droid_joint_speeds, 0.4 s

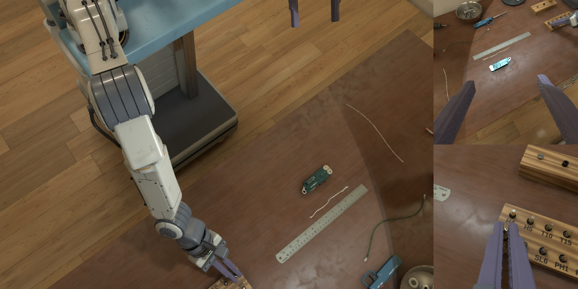R joints 14 69 86 125 25 30, 907 -254 44, 68 19 -71, 27 -96 0, 5. L joints 23 -16 145 67 38 82, 614 179 382, 65 -33 -68, -42 -90 4, 80. Torso joints 728. Camera 917 -322 944, -32 25 -91, 61 79 0

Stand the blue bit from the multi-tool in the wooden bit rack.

[0.04, 0.06, 0.11, 0.38, 0.32, -0.42, 1.00, 0.00, 0.00, 0.00, 0.00, 0.00, 0.00, 0.00, 0.000]
